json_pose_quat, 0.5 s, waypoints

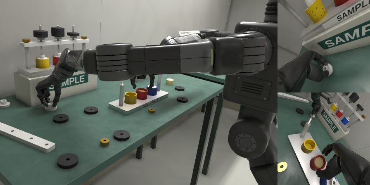R 468 26 929, 0 -1 -100, 87 49 0, 57, tips 15 11 124, 23 83 126, 7 83 125, -10 41 65, -21 39 59. L 665 379 878, 0 -1 -100, -91 -41 0, 13, tips 15 -32 124, 24 -61 125, 7 -60 125, -10 -43 56, -22 -42 51. Base. Camera -121 855 1272, 55 -76 -35, -78 -61 9
{"right": {"position": [0.468, 0.026, 0.929], "rotation": [0.004, 0.506, 0.863, -0.005], "gripper": 0.057, "thumb": [0.015, 0.011, 0.124], "index": [0.023, 0.083, 0.126], "middle": [0.007, 0.083, 0.125], "ring": [-0.010, 0.041, 0.065], "little": [-0.021, 0.039, 0.059]}, "left": {"position": [0.665, 0.379, 0.878], "rotation": [0.002, 0.840, -0.542, 0.002], "gripper": 0.013, "thumb": [0.015, -0.032, 0.124], "index": [0.024, -0.061, 0.125], "middle": [0.007, -0.060, 0.125], "ring": [-0.010, -0.043, 0.056], "little": [-0.022, -0.042, 0.051]}, "base": [0.000, 0.000, 0.000]}

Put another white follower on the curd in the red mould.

{"right": {"position": [0.468, 0.025, 0.956], "ring": [-0.010, 0.040, 0.066], "little": [-0.021, 0.040, 0.059]}, "left": {"gripper": 0.000, "thumb": [0.016, -0.042, 0.121], "index": [0.023, -0.056, 0.124], "middle": [0.006, -0.057, 0.123], "little": [-0.021, -0.041, 0.051]}}
